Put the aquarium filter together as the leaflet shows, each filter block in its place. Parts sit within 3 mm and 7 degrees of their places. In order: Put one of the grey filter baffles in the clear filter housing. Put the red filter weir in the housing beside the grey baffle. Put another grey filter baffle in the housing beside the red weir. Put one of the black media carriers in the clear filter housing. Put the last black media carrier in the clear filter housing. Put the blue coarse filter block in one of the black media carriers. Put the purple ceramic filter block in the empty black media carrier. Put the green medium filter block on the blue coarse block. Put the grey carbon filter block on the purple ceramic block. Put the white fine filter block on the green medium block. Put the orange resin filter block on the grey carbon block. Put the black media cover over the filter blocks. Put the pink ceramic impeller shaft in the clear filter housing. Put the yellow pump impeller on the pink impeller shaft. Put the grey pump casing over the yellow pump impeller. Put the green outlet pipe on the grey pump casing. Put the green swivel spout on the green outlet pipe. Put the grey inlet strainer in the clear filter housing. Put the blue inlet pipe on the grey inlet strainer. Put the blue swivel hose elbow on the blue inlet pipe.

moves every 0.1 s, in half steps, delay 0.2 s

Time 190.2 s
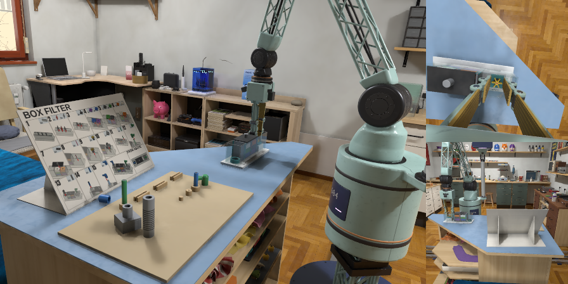C516 R552592606500600501550500587038e584396579

R497438496
R491438483
R479448465
R461466432498504498500
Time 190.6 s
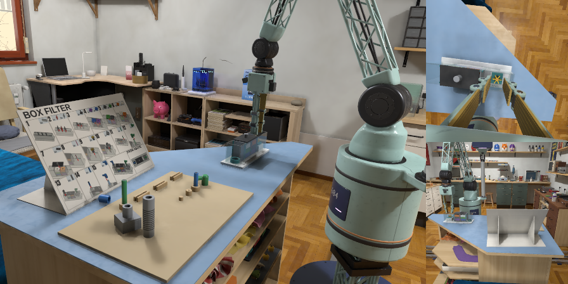C516 R552580605499600501550500587038e593389571

R445482402498506498500
R434494388498506500500
R434498384498506500500
R434500384496506501500
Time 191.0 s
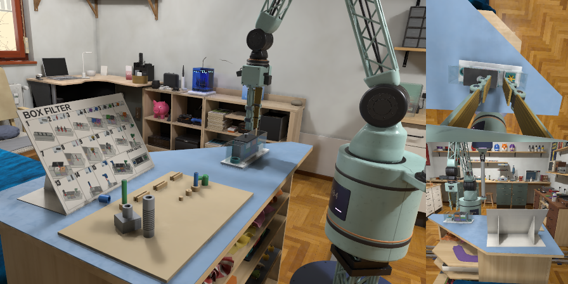C516 R542575587500600502553498585038e592387558

R434502384494506501500
R434502384493506503500
R431504381493506503500
R430502377493506503500
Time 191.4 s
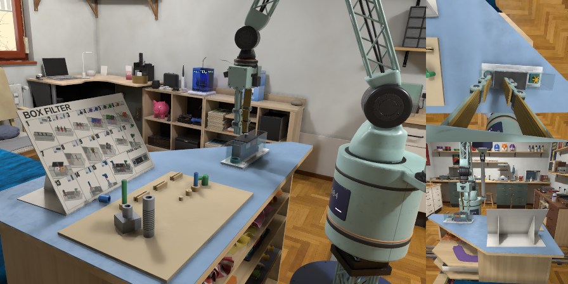C516 R527574561501600503557497582038e584388545

R430502375493506503500
R427502373493506503500
R427504373494508501500
R427502373494508501500
